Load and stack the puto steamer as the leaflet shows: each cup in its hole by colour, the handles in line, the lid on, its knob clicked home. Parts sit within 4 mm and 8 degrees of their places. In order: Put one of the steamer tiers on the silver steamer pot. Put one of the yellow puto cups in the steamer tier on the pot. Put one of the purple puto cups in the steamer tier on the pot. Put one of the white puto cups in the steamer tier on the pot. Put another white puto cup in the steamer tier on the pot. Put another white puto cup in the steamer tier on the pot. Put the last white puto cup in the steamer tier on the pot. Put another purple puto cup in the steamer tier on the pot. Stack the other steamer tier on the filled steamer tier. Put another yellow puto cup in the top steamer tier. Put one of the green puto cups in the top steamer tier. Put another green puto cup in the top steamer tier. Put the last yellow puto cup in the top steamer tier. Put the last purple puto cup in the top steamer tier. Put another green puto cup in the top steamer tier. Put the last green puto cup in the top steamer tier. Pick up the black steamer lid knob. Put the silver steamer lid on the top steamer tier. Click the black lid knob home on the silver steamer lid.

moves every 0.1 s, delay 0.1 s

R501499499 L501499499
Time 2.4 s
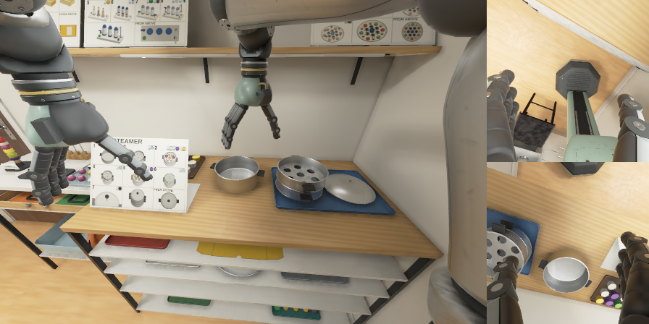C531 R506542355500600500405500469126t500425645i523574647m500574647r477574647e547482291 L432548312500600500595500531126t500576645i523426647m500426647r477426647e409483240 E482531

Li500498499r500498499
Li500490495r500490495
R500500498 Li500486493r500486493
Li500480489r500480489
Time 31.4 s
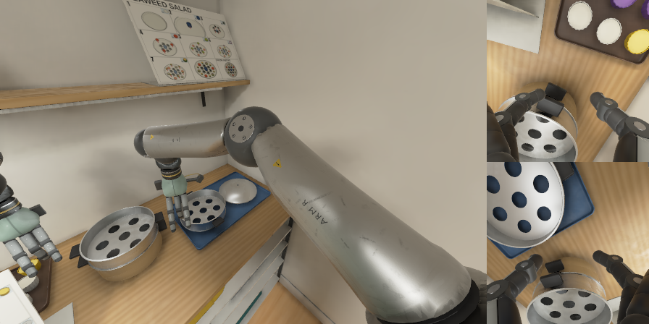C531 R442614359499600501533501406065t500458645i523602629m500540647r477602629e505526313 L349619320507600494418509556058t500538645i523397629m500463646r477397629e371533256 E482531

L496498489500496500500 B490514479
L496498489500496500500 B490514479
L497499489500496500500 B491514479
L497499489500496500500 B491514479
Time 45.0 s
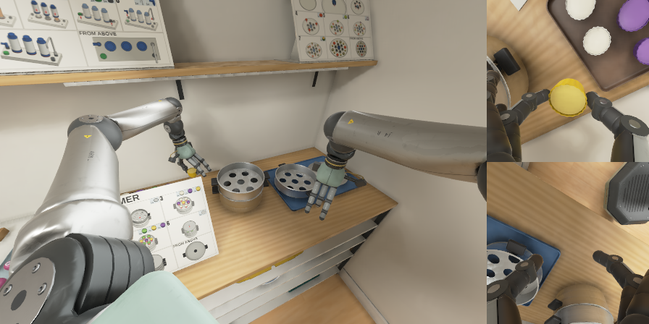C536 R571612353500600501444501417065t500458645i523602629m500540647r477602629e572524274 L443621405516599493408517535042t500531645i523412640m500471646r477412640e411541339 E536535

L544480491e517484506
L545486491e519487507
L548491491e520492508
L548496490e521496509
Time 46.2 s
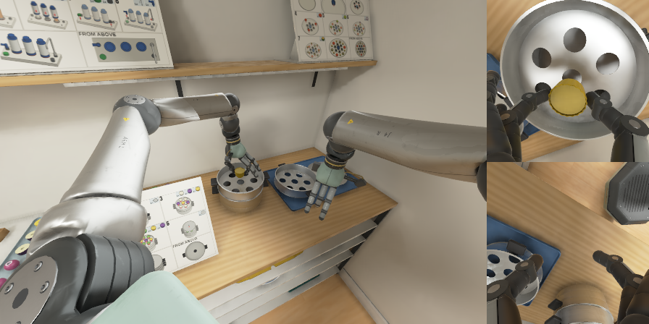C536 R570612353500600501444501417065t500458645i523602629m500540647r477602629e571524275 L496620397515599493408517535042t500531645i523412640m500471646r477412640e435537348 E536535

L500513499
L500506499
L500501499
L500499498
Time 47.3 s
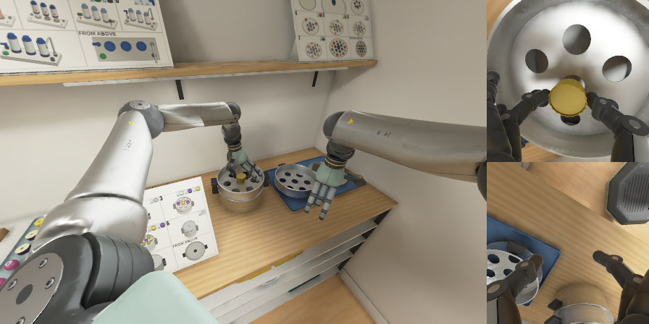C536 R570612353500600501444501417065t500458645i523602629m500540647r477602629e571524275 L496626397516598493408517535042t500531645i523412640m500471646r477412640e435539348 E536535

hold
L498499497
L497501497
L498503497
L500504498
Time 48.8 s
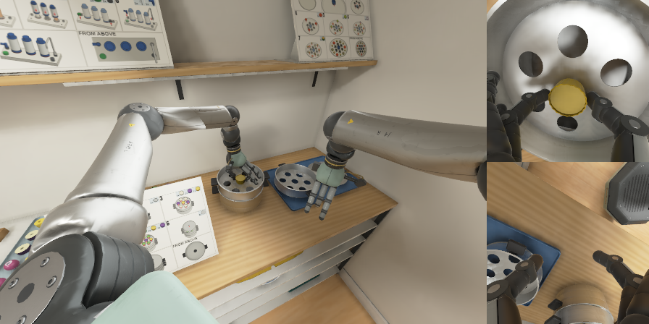C536 R570612353500600501444501417065t500458645i523602629m500540647r477602629e571524274 L495629397516598493408517535045t500532645i523412640m500469647r477412640e434540348 E536535

Lt500502500m500499500
Lm500499500
Lt500505500i500499499m500496500r500499499
Li500492495m500496500r500492495
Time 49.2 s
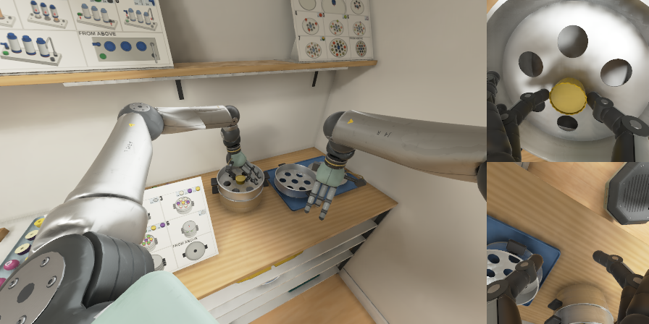C536 R570612353500600501444501417065t500458645i523602629m500540647r477602629e571524275 L495629397516598493408517535048t500534645i523412640m500468647r477412640e434540348 E536535

Li500491494r500491494
Li500491494m500498500r500491494
Li500492494r500492494
Li500494495r500494495
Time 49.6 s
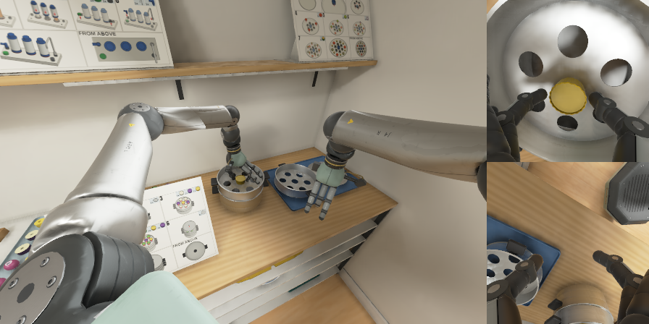C536 R570612353500600501444501417065t500458645i523602629m500540647r477602629e571524275 L495629397516598493408517535054t500537645i523402633m500465647r477402633e434540348 E536535

hold
Li500498498r500498498
hold
Li500499499
hold
Lt500503500m500497500
Lr500499500
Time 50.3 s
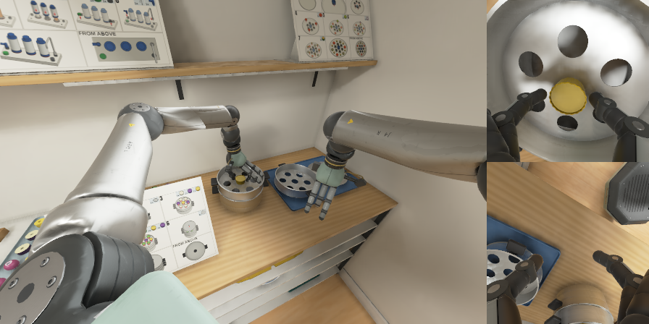C536 R570612353500600501444501417065t500458645i523602629m500540647r477602629e571524275 L495629397516598493408517535058t500539645i523398629m500463647r477397629e434540348 E536535

hold
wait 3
R500497498 L500497498
R500490498e497495503 L500490498e504491501
R500482497e498486503 L500481498e504482501
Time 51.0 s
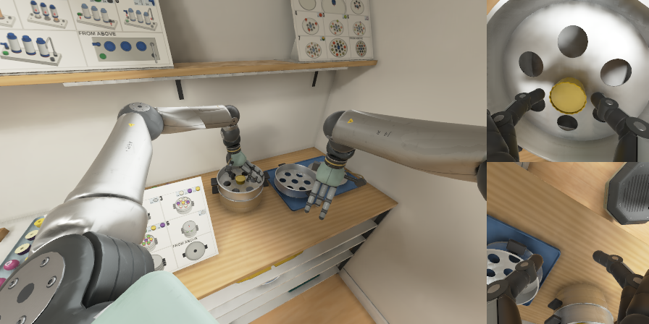C536 R570611353500600501444501417065t500458645i523602629m500540647r477602629e571525274 L495628397516598493408517535060t500539645i523398629m500462647r477397629e434541348 E536535

R501477497e498481502 L501476498e504477501
R500477497e496482502 L500476498e504479501
R500479498e496484503 L500479498e504481501
R500487498e497490503 L500487499e504487501
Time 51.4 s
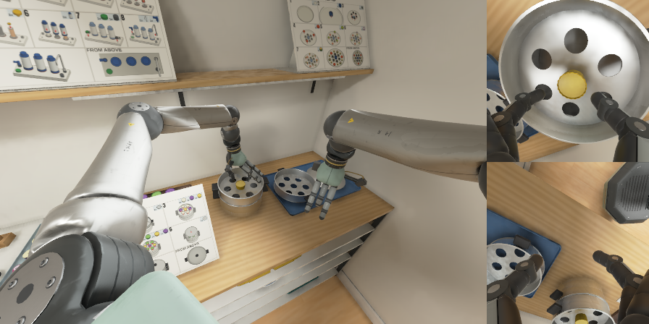C536 R570611353500600501444501417065t500458645i523602629m500540647r477602629e571524275 L495628397516598493408517535060t500539645i523398629m500462647r477397629e434540348 E536535

hold
L500499498
hold
hold
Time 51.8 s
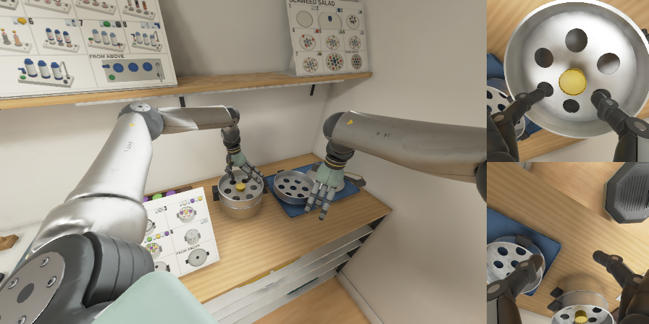C536 R570612353500600501444501417065t500458645i523602629m500540647r477602629e571524274 L495629397516598493408517535060t500539645i523398629m500462647r477397629e434540348 E536535

R500498497
L498498498t500499500
L491499499
L484500499500501500500
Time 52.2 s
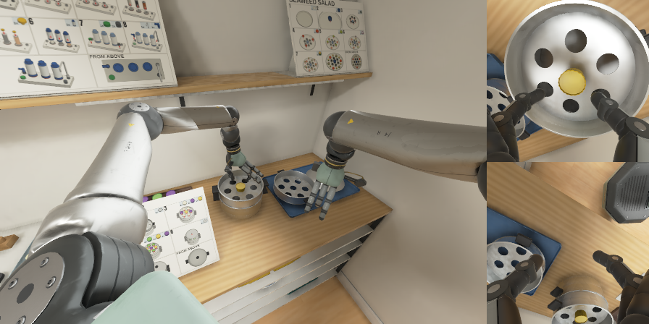C536 R570612353500600501444501417065t500458645i523602629m500540647r477602629e571524275 L494629397516598493408517536059t500539645i523398629m500462647r477397629e433540348 E536535

L477500499
L472500499
L466501500
L461501500500501500500
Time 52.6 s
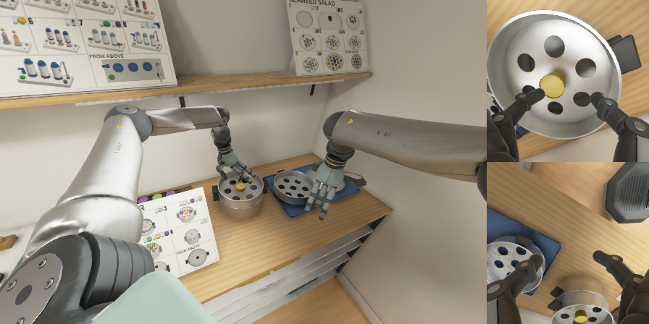C536 R570612353500600501444501417065t500458645i523602629m500540647r477602629e571524274 L482630397516598493408518536059t500539645i523398629m500462647r477397629e424541345 E536535

L457500500
L454499500500501500500
L452500500e479502490
L453501499501501500500
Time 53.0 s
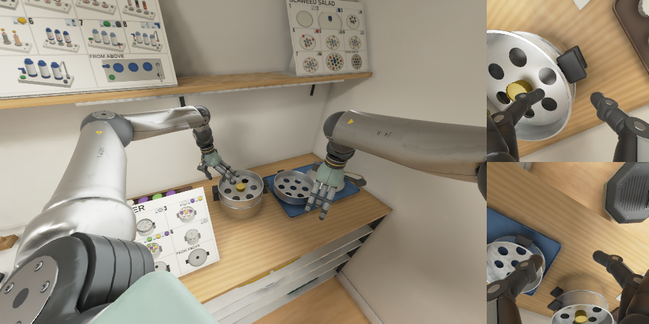C536 R570612353500600501444501417065t500458645i523602629m500540647r477602629e572524274 L462630398517598493409518538059t500539645i523398629m500462647r477397629e413543340 E536535

L454505496
L454510493500501501500
L455514491
L456517489500501500500
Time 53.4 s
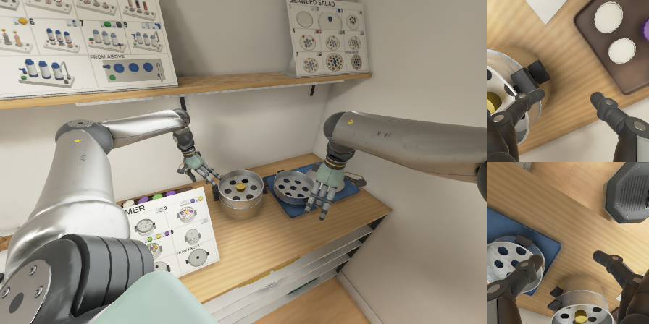C536 R571612353500600501444501417065t500458645i523602629m500540647r477602629e572524275 L442635396516598493410518539059t500539645i523398629m500462647r477397629e402548334 E536535

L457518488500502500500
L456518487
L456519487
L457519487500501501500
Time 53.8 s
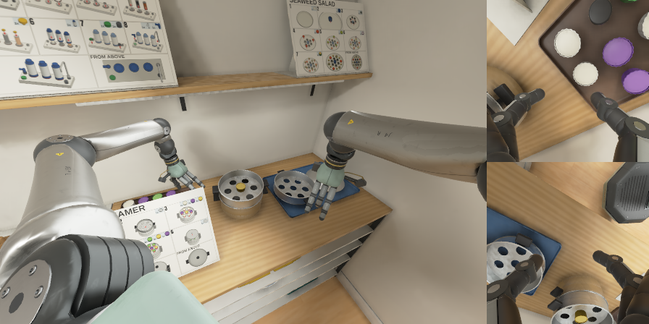C536 R571612353500600501444501417065t500458645i523602629m500540647r477602629e572524275 L423643392517598492411518541059t500539645i523398629m500462647r477397629e394554327 E536535

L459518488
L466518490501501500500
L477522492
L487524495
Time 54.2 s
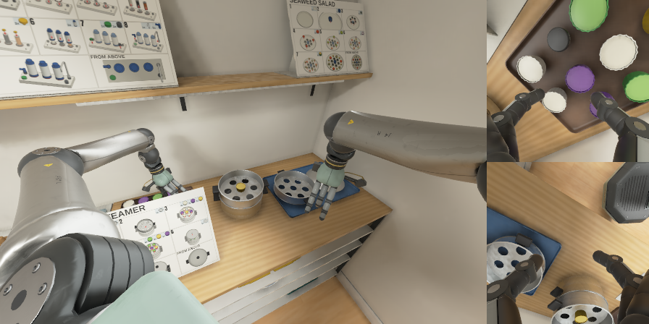C536 R571612353500600501444501417065t500458645i523602629m500540647r477602629e572524275 L408653388517598492411518542059t500539645i523398629m500462647r477397629e389558323 E536535

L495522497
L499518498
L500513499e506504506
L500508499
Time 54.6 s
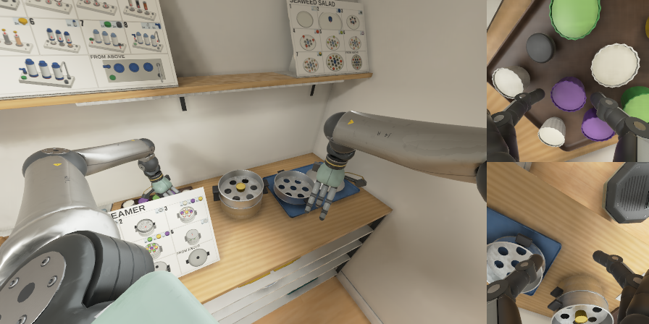C536 R571612353500600501444501417065t500458645i523602629m500540647r477602629e572524275 L407661388516598492411518542059t500539645i523398629m500462647r477397629e391559324 E536535

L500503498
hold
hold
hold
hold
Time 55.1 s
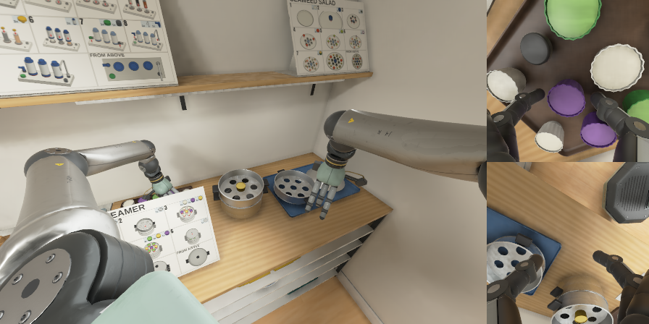C536 R571611353500600501444501417065t500458645i523602629m500540647r477602629e572524275 L407662388516598492411518542059t500539645i523398629m500462647r477397629e391559325 E536535

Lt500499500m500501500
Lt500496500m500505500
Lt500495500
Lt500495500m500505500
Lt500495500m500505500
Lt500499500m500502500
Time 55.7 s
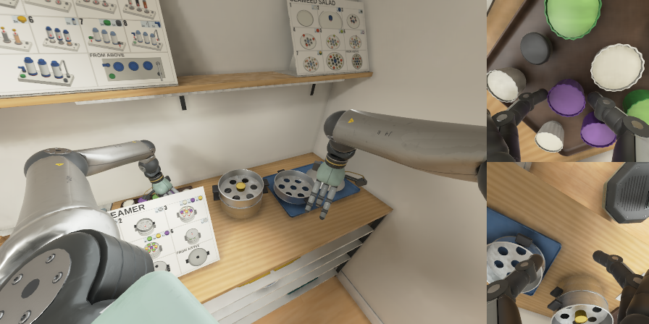C536 R571611353500600501444501417065t500458645i523602629m500540647r477602629e572524275 L407662388516598493411518542049t500534645i523398629m500468647r477397629e391559324 E536535

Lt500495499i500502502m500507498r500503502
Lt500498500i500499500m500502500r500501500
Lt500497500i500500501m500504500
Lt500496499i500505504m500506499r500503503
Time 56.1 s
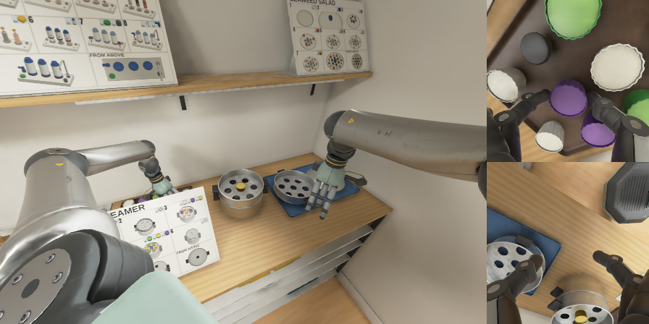C536 R571611353500600501444501417065t500458645i523602629m500540647r477602629e572524275 L407662388516598493411518542044t500532645i523397629m500470647r477399630e391559324 E536535

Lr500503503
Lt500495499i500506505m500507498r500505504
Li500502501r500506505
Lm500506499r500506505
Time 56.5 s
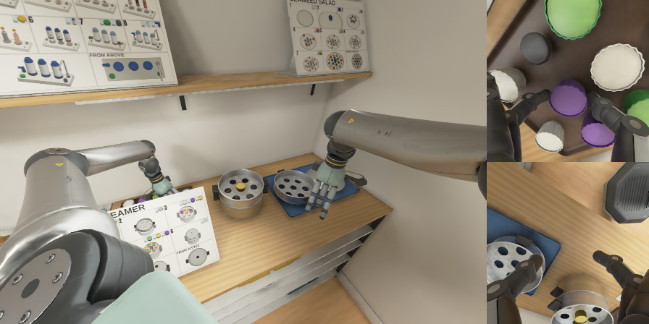C536 R571611353500600501444501417065t500458645i523602629m500540647r477602629e572524275 L407662388516598493411518542042t500532645i523407637m500472646r477404634e391559324 E536535

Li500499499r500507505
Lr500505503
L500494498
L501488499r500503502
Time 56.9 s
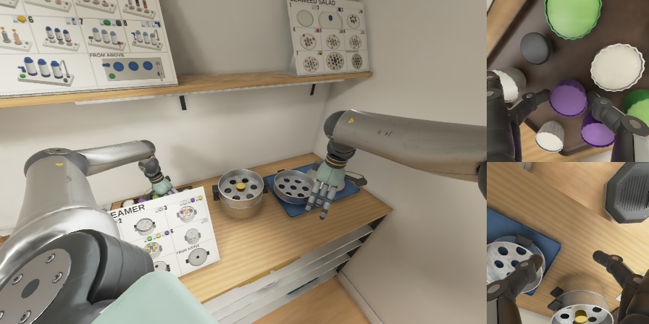C536 R571611353500600501444501417065t500458645i523602629m500540647r477602629e572524274 L407661388516598492411518542042t500531645i523410639m500471646r477410639e391559324 E536535

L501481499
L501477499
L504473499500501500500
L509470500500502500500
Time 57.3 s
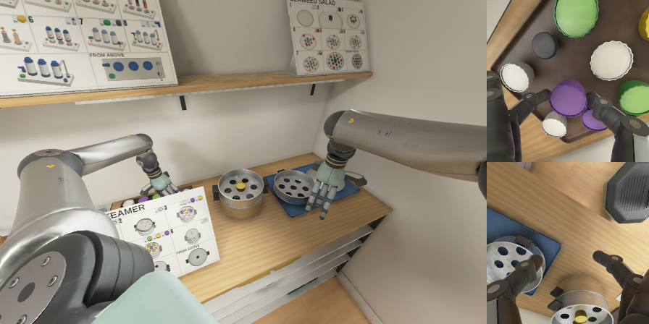C536 R571611353500600501444501417065t500458645i523602629m500540647r477602629e572524275 L407652388516598493411518543042t500531645i523410639m500471646r477413640e389559323 E536535

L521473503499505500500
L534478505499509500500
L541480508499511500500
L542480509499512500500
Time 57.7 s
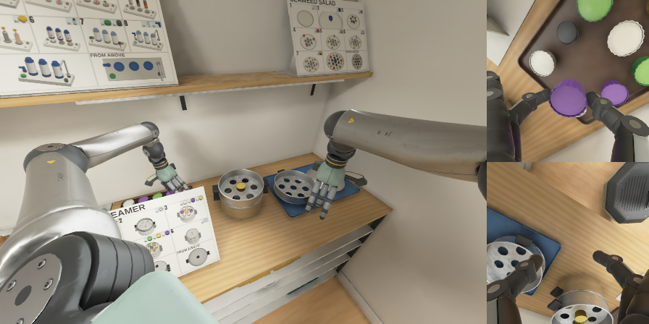C536 R571611353500600501444501417065t500458645i523602629m500540647r477602629e572524275 L420642391515598490417518552042t500531645i523410639m500471646r477413641e394555328 E536535

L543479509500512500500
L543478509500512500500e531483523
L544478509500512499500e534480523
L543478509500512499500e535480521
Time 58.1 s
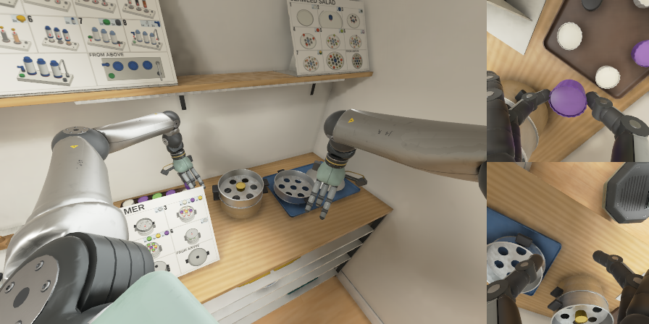C536 R571611353500600501444501417065t500458645i523602629m500540647r477602629e572524274 L441632396513598486430519568042t500531645i523410639m500471646r477413641e405548336 E536535

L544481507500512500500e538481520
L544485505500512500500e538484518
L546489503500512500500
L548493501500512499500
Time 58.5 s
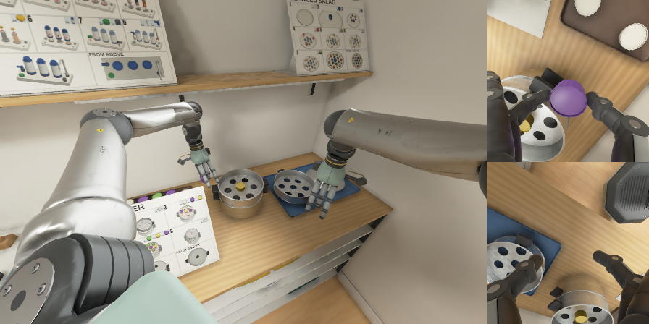C536 R571611353500600501444501417065t500458645i523602629m500540647r477602629e571524274 L458627399511598484441519579042t500531645i523410639m500471646r477413641e420541343 E536535

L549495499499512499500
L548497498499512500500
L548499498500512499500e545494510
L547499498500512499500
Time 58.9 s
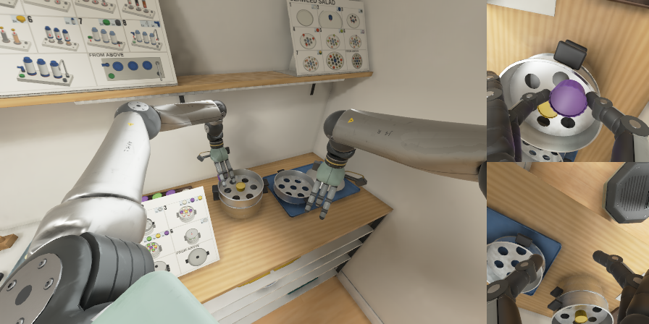C536 R570611353500600501444501417065t500458645i523602629m500540647r477602629e571523274 L479626399508598481457521588042t500531645i523410639m500471646r477413641e437538348 E536535

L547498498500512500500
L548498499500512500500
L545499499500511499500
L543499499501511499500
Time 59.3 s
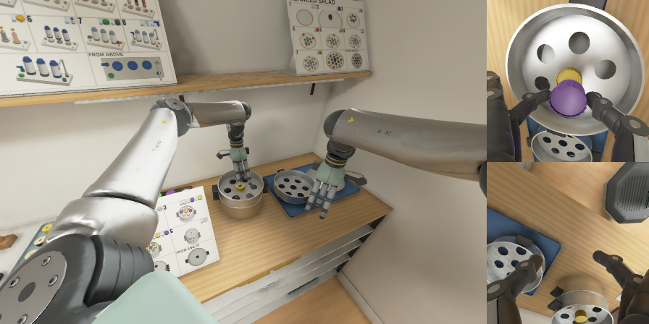C536 R570611353500600501444501417065t500458645i523602629m500540647r477602629e571523274 L501626399505598479475521595042t500531645i523410639m500471646r477413641e458538350 E536535

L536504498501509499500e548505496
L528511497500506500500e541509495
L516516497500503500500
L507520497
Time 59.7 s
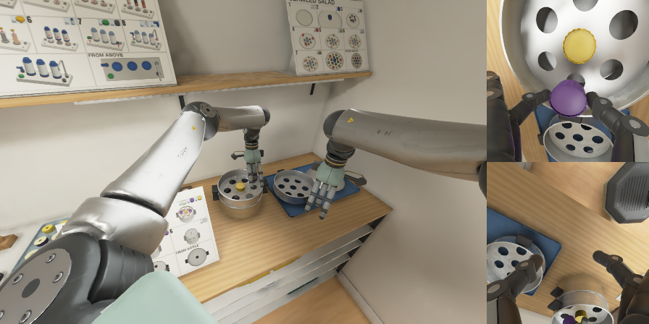C536 R570611353500600501444501417065t500458645i523602629m500540647r477602629e570523274 L512632399503598479483521596042t500531645i523410639m500471646r477413641e473541349 E536535

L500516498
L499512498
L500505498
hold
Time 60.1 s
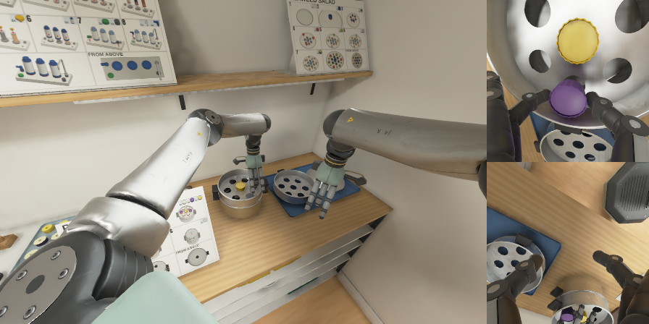C536 R570611353500600501444501417065t500458645i523602629m500540647r477602629e571523274 L512636399503598479483521596042t500531645i523410639m500471646r477413641e474544349 E536535

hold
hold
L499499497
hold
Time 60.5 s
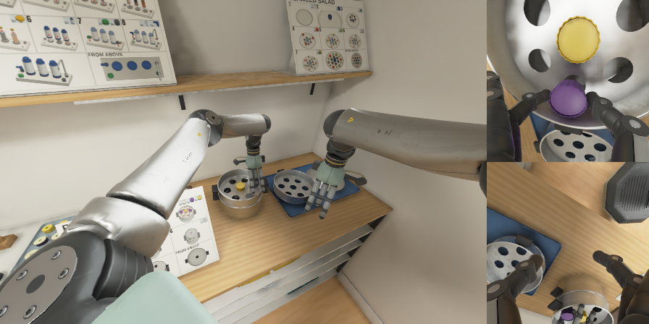C536 R570611353500600501444501417065t500458645i523602629m500540647r477602629e571523274 L512636399503598479483521596042t500531645i523410639m500471646r477413641e473544349 E536535

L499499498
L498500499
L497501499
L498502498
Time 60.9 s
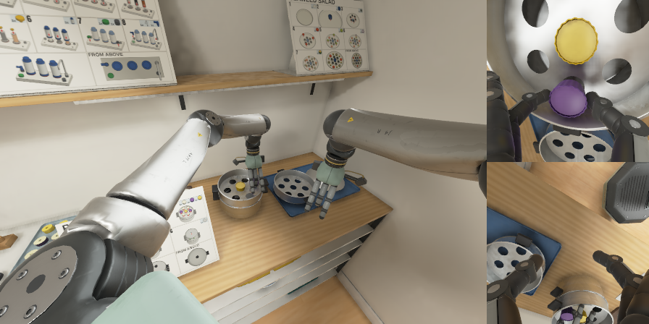C536 R570611353500600501444501417065t500458645i523602629m500540647r477602629e571523274 L512637400503598479483521596042t500531645i523410639m500471646r477413641e473545349 E536535

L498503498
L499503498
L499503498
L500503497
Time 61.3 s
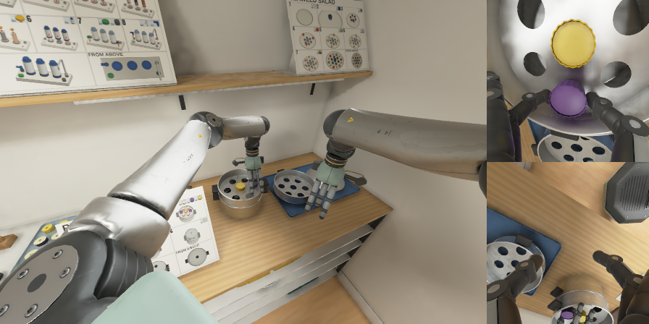C536 R570611353500600501444501417065t500458645i523602629m500540647r477602629e571523274 L511639400503598479483521596042t500531645i523410639m500471646r477413641e473546349 E536535

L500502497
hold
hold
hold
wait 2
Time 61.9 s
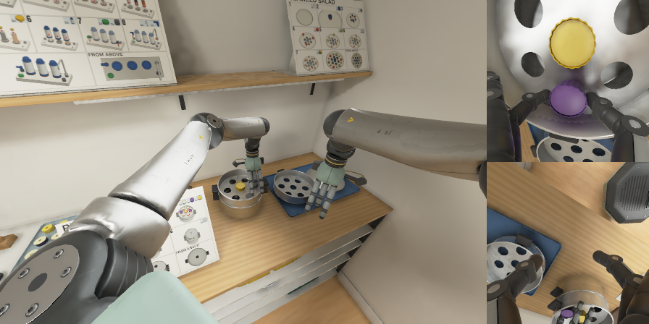C536 R570611353500600501444501417065t500458645i523602629m500540647r477602629e571523274 L511640400503598479483521596042t500531645i523410639m500471646r477413641e473546349 E536535

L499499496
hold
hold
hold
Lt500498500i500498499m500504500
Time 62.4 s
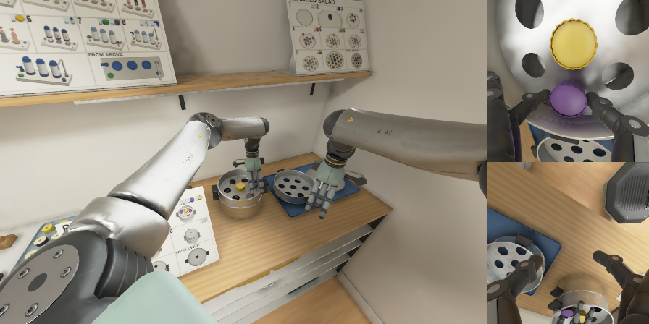C536 R570611353500600501444501417065t500458645i523602629m500540647r477602629e571523274 L511640400503598479483521596042t500531645i523410639m500471646r477413641e473546349 E536535

Lt500499500i500499500m500501500
Lt500501500m500499500
hold
Lt500501500m500499500
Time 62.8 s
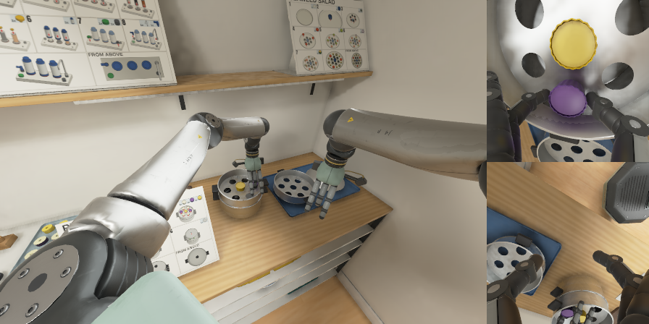C536 R570611353500600501444501417065t500458645i523602629m500540647r477602629e571523274 L511640400503598479483521596045t500532645i523410640m500470647r477413641e473546349 E536535

Lt500502500m500499500
Lt500504500i500499499m500496500
Lt500504500
hold
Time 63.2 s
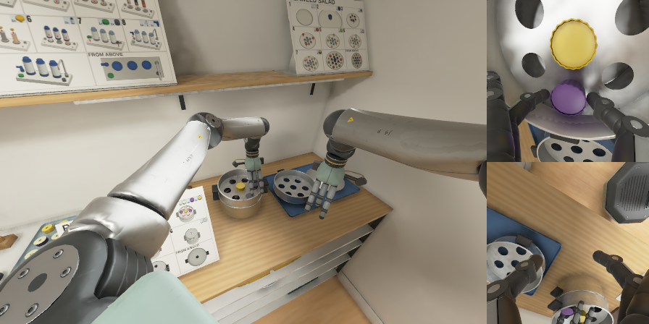C536 R570611353500600501444501417065t500458645i523602629m500540647r477602629e571523274 L511640400503598479483521596050t500535645i523412641m500467647r477413641e473546349 E536535

hold
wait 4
L499492498t500502500i500492495m500497500r500496497
L499485499t500503500i500491494r500491493
L498478499i500487490m500497500r500488492
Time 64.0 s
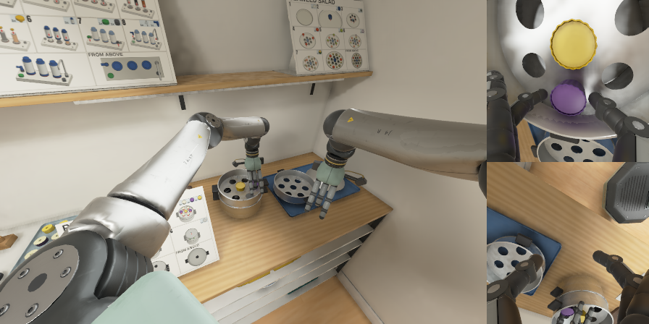C536 R570611353500600501444501417065t500458645i523602629m500540647r477602629e571523274 L511638400503598479483521596054t500537645i523411640m500465647r477411639e473545349 E536535

L495476497r500490493
L489480497500496500500i500492493r500493495
L483486496500490500500r500497497
L479493495500486501500i500497497r500498498
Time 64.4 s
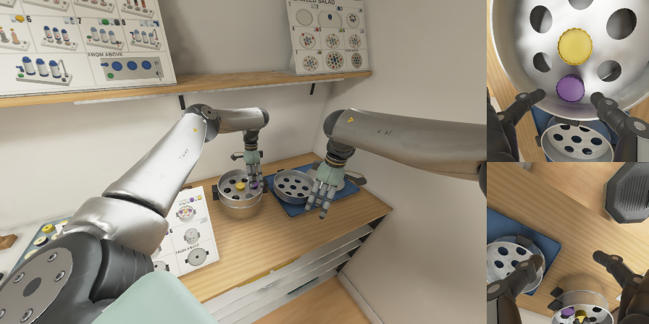C536 R570611353500600501444501417065t500458645i523602629m500540647r477602629e570523274 L508629401504598480479521596058t500539645i523400631m500463647r477399631e466539350 E536535

L477497495500484501500
L477498495500484500500r500496496
L476498495500483500500
L475499495500483501500
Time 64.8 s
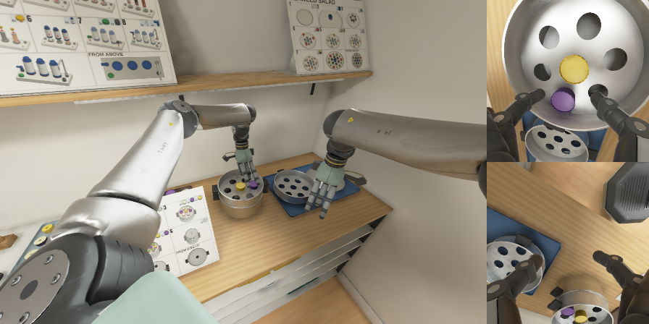C536 R570611353500600501444501417065t500458645i523602629m500540647r477602629e571523274 L498628399509598481457521588058t500539645i523398629m500463647r477400632e450539350 E536535

L476498494500483501500r500497498
L477498494500483500500
L476499494500483500500
L476499494500483500500
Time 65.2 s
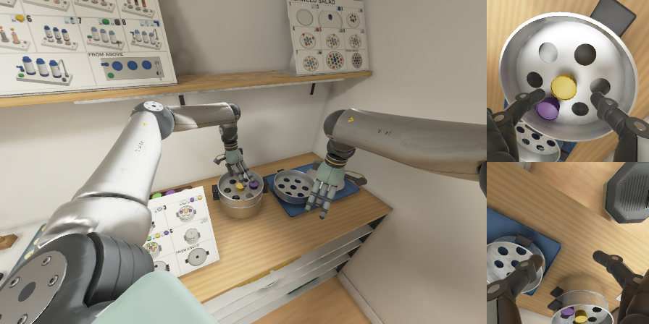C536 R570611353500600501444501417065t500458645i523602629m500540647r477602629e571523274 L488628398512598484435520574058t500539645i523398629m500463647r477398630e435540349 E536535

L476498494500483500500
L476499494500483501500
L476499494500483501500
L476499494500484500500e476503491
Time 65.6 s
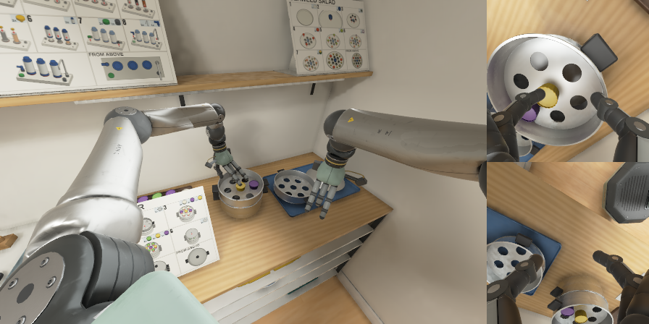C536 R570611353500600501444501417065t500458645i523602629m500540647r477602629e571523274 L477628396515598488418519554058t500539645i523398629m500463647r477398629e422543345 E536535

L477499495500484500500
L476499495500483501500
L476499494500483501500
L476499494500483500500
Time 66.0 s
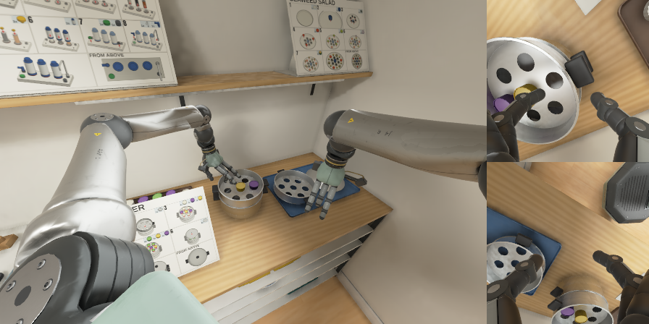C536 R571611353500600501444501417065t500458645i523602629m500540647r477602629e571524274 L465629395518598493406519529058t500539645i523398629m500463647r477398629e411545340 E536535

L476500495500483500500
L476502493500483500500
L476503492500483501500
L477504491500483501500
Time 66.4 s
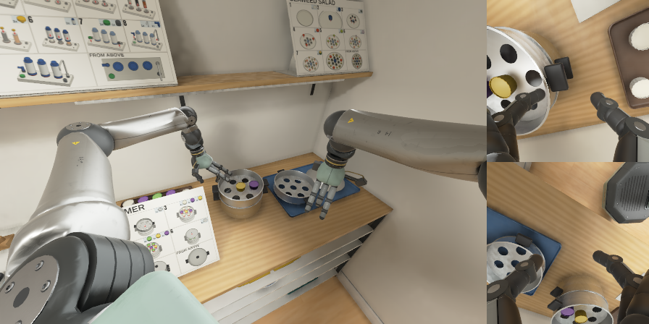C536 R571611353500600501444501417065t500458645i523602629m500540647r477602629e571524274 L456630393519598497402519507058t500539645i523398629m500463647r477398629e401550333 E536535

L479506491500483500500
L480508489500483500500
L481510488500483501500
L482510488501483501500
